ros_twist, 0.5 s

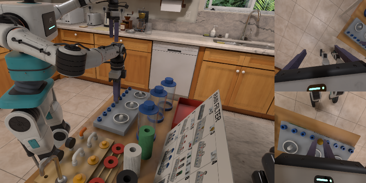R 461 -150 64, 0 1 -100, 31 95 1, 26. L 460 253 294, 0 0 -100, 21 -98 0, 128. Base. Camera 422 -960 536, 16 87 -47, 99 -15 5

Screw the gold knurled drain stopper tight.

right_twist: {linear: {x: -0.001, y: -0.001, z: -0.002}, angular: {x: -0.02, y: 0.01, z: -2.04}}
right_gripper: {position: 0.000}
left_twist: {linear: {x: 0.000, y: 0.000, z: 0.000}, angular: {x: 0.00, y: 0.00, z: 0.00}}
left_gripper: {position: 0.128}
cmd_vel: {linear: {x: 0.000, y: 0.000}, angular: {z: 0.000}}
